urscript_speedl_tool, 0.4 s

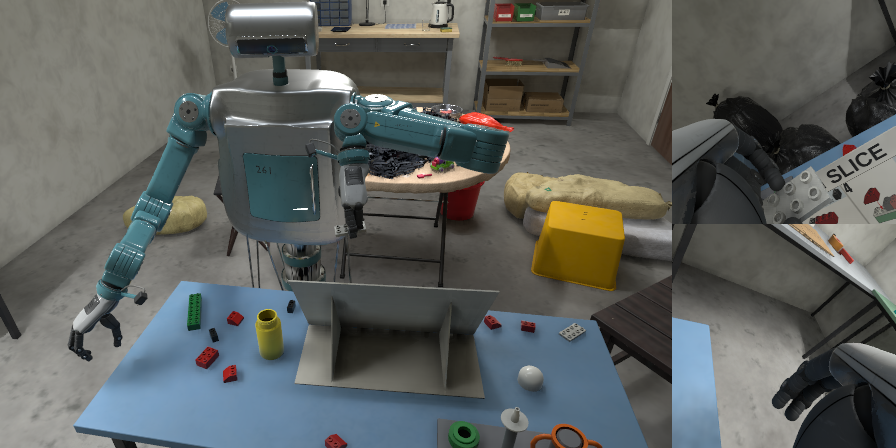R -572 795 786, 0 100 0, -83 0 -56, 48, tips 15 15 125, 23 78 125, 6 78 125. L 16 515 821, 0 100 0, -12 0 99, 16, tips 17 -25 107, 18 -67 108, 6 -45 62. Base. Camera 859, -2 52 86, 100 3 0

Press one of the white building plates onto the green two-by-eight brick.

speedl(in_tool([0.000, 0.000, 0.000, 0.00, 0.00, 0.00]), a=5) # right
rq_move(127) # right
set_thumb([0.000, 0.000, 0.000]) # right
set_index([0.000, 0.000, 0.000]) # right
set_middle([0.000, 0.000, 0.000]) # right
speedl(in_tool([0.222, 0.082, -0.067, 0.00, 0.03, 0.49]), a=5) # left
rq_move(252) # left
set_thumb([0.000, 0.000, 0.000]) # left
set_index([0.000, 0.000, 0.000]) # left
set_middle([0.000, 0.000, 0.000]) # left
set_base([0.000, -0.001, 0.000])
